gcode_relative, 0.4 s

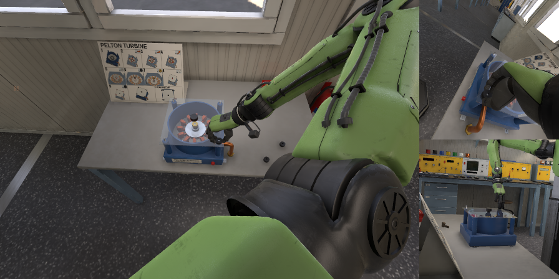R 373 -293 175, 0 0 -100, 75 67 1, 17, tips 15 30 124, 23 62 125, 6 61 125, -10 43 55. Base. Head -37 57. Camera 103 -43 746, 43 -33 -84, -61 -80 0

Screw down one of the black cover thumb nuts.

G91 G1 X0.3 Y-0.8 Z0.5 A0.2 B1.3 C-16.0 S1.8
